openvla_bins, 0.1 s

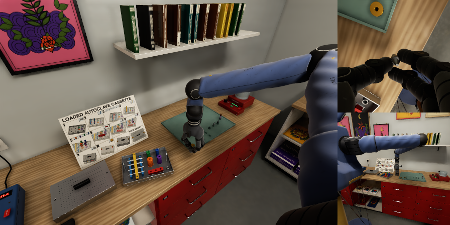R 130 197 860, 4 82 58, 80 32 -51, 0, tips 0 -12 175, 15 14 178, -15 2 174. Base. Camera 755, 0 -81 -59

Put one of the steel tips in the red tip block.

110 134 119 128 140 136 0 128 128 128 128 128 128 128 128 128 128 128 128
